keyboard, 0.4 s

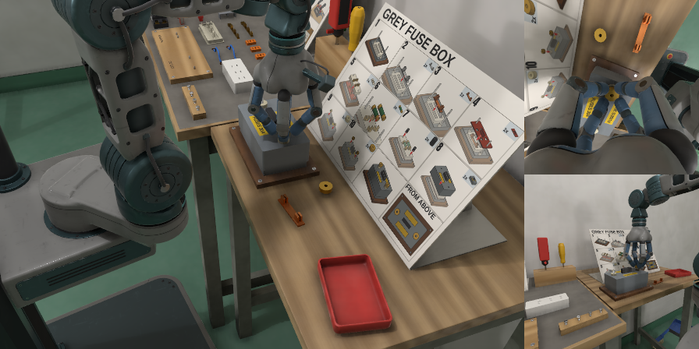R 40 526 743, 0 100 0, -100 0 10, 21, tips 0 -19 156, 20 0 157, 0 21 157, -20 0 156. Base. Camera 633, 0 65 76, 100 0 0

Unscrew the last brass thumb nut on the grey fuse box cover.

> r4 e43 z4 thumb 0 -2 0 index 3 0 1 middle 0 3 1 ring -3 0 1
